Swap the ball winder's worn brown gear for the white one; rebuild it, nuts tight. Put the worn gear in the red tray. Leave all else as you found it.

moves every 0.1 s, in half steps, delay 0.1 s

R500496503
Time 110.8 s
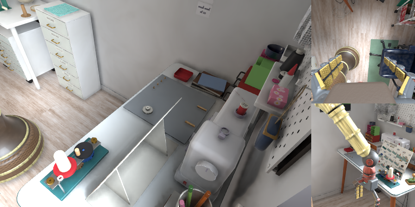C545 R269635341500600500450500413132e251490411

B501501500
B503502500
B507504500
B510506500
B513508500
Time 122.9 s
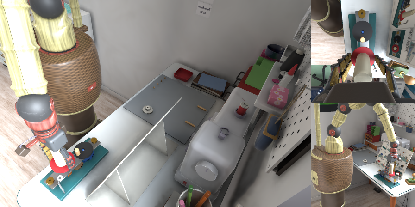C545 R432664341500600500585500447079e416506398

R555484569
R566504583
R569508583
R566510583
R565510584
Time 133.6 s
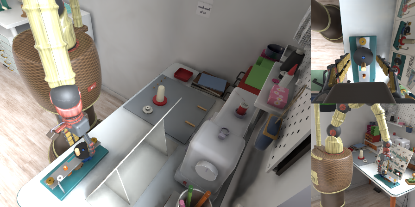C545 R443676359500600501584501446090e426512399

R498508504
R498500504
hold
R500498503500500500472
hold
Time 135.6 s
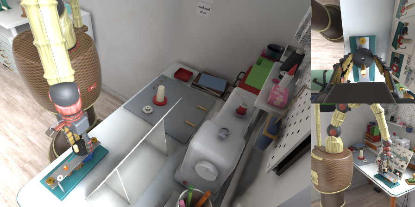C545 R444668360500600501584500446071e424506404

R543458542
R563482560
R575502571500500500500
R577512577
R577510577
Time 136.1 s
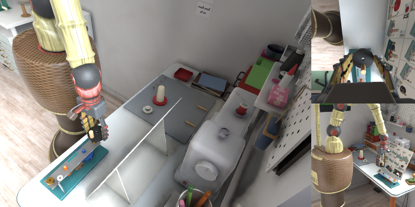C545 R460665375499600500584501446071e434503414

R574510576
R576510575500500497500
R577510577
R578510575
R577512574
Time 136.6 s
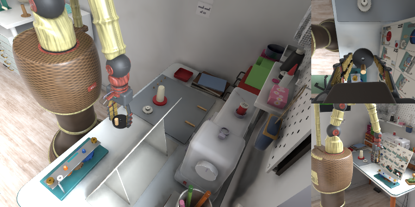C545 R481668395499600499584501446071e448505424

R577512574
R579512572
R580512568
R584512566
R588510559
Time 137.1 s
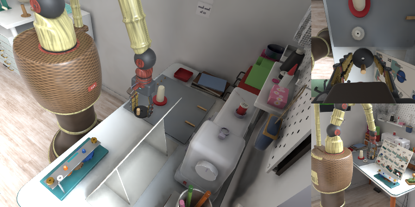C545 R503672414499600499584501446071e462510435

R592510554
R592512551
R594512544
R596510540
R596514540
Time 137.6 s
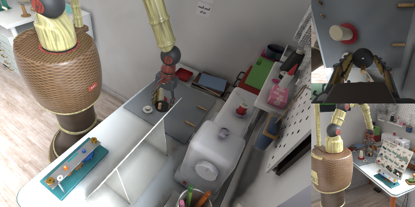C545 R529676427499600500584501446071e475519444

R590520537
R567538527
R543552517
R518550506
R504532499
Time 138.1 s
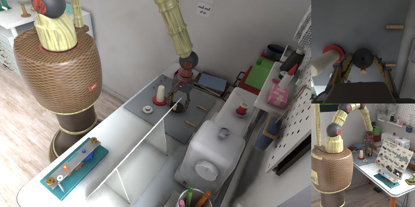C545 R545687434499600500584501446071e486532447

R496512498
R494502499
hold
hold
hold
hold
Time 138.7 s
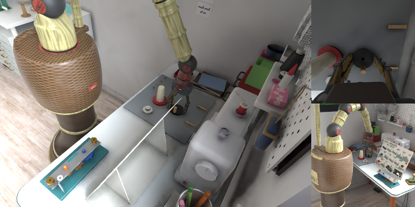C545 R545690434500600500584500446071e487534447

R497494497
R496494495
hold
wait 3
R497500500
R497502500
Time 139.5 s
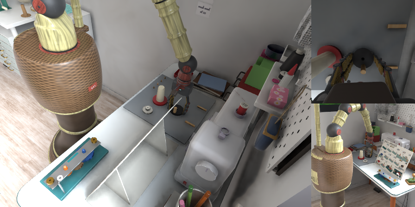C545 R545689433500600500584500446071e487534447

R497502500
R497496500
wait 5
R497496500500500500518
hold
hold
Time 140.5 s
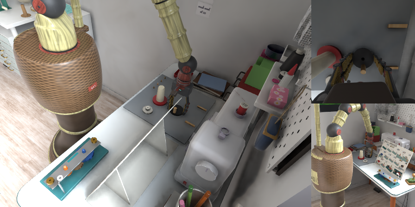C545 R545690433499600500584500446071e487534447

hold
hold
hold
hold
hold
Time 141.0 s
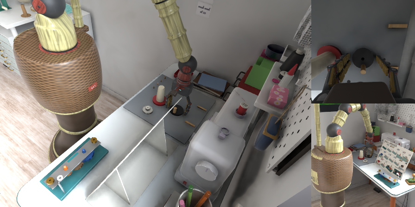C545 R545690433499600500584500446089e487534447

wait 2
R497480500
R497460500
R497434497
R492418496500504500460
R473420489500514500460
